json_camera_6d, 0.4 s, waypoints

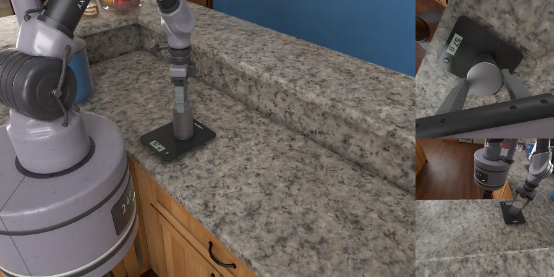R -82 -116 1119, 0 80 60, 7 -59 80, 67. Camera 716, 0 -80 -60
{"arm": {"position": [-0.082, -0.116, 1.119], "rotation": [-0.998, -0.042, 0.054, 0.068, -0.594, 0.802], "gripper": 0.067}}

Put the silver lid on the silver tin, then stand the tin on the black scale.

{"arm": {"position": [-0.082, -0.116, 1.119], "rotation": [-0.998, -0.040, 0.054, 0.068, -0.594, 0.802], "gripper": 0.095}}
